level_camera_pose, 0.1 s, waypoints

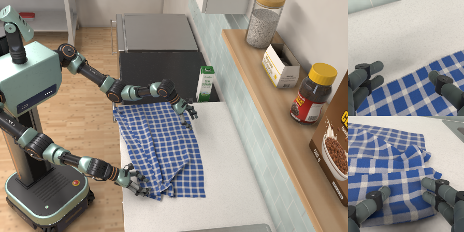R -11 1264 900, 87 49 4, 14 -17 -98, 45, tips 0 -32 145, 12 30 146, -12 32 147. L 201 1218 1272, 63 76 -16, -28 3 -96, 65, tips 0 42 145, 12 -41 147, -12 -40 146. Camera 2194, 6 68 73, 100 -9 0
R497816475587549504514483402045t500500500i500500500m500500500 L550804568563576484472503404065t500500500i500500500m500500500

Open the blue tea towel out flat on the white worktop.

R491816475587549507517484403045i500499500m500499500 L543804595543590496487502401066
